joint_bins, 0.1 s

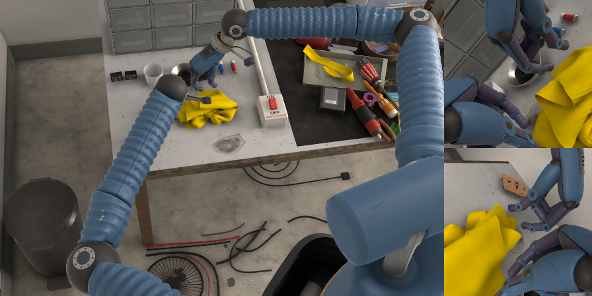R joints 95 69 -93 101 104 -53 -33, 723 -421 44, -3 -5 -100, 53 85 -6, 15, tips 16 19 144, 15 62 142, 6 36 80, -9 32 70. L joints 85 5 -81 83 56 -63 33, 753 -292 43, 0 0 -100, -67 74 0, 16, tips 16 -19 145, 15 -63 143, 6 -36 80, -9 -31 70. Torso joints 234. Camera 142 472 1370, 27 -47 -84, -82 -57 5

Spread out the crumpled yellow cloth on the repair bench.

126 128 128 128 127 130 127 27 128 128 128 128 128 128 128 128 128 128 128 128 126 128 127 128 126 129 128 29 128 128 128 128 128 128 128 128 128 128 128 128 128
